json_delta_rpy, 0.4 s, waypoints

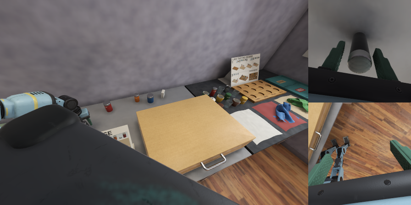R 409 -434 1237, 0 0 -100, 0 -100 0, 110. L 243 622 867, 0 0 -100, 84 -54 0, 55. Base. Head 26 43. Camera 85 36 1448, 66 32 -68, 43 -90 0

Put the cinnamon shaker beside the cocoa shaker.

{"right": {"position": {"x": 0.3, "y": -0.2, "z": -0.3}, "rotation": {"roll": -0.1, "pitch": -0.1, "yaw": -0.1}}, "left": {"position": {"x": 0.0, "y": 0.0, "z": 30.0}, "rotation": {"roll": 0.1, "pitch": 0.0, "yaw": 0.0}}, "base": {"forward": 0.2, "left": -0.1, "turn_left": 0.0}, "head": {"pan": -0.1, "tilt": 0.0}}
